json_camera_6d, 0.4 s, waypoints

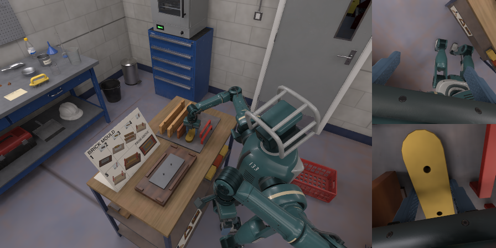R 42 61 1531, 1 72 69, 94 23 -25, 52. L 118 305 738, 0 72 69, -11 -69 72, 110. Base. Camera 1135, 0 -72 -69
{"right": {"position": [0.042, 0.061, 1.531], "rotation": [0.344, -0.652, 0.676, 0.939, 0.234, -0.252], "gripper": 0.052}, "left": {"position": [0.118, 0.305, 0.738], "rotation": [-0.994, 0.076, -0.079, -0.110, -0.688, 0.717], "gripper": 0.110}, "base": [0.000, 0.000, 0.000]}

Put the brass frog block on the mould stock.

{"right": {"position": [0.012, 0.067, 1.452], "rotation": [0.335, -0.655, 0.678, 0.942, 0.233, -0.240], "gripper": 0.042}, "left": {"position": [0.119, 0.306, 0.737], "rotation": [-0.994, 0.076, -0.080, -0.110, -0.689, 0.716], "gripper": 0.110}, "base": [0.000, 0.000, 0.000]}
